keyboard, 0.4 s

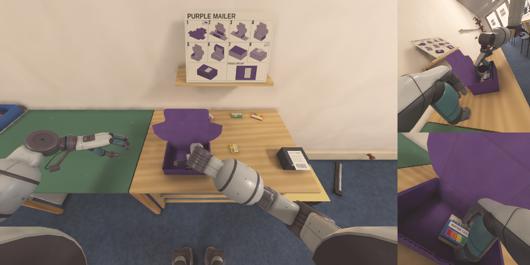R -17 706 386, 0 100 0, 0 0 100, 63, tips 21 16 153, 30 99 154, 6 99 154. L -376 566 358, 34 93 18, -82 38 -44, 35, tips 22 -30 153, 30 -86 154, 6 -86 154. Base. Head 0 50. Camera 1543, 0 77 64, 100 0 0

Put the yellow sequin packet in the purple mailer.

R> d1 r64 s2
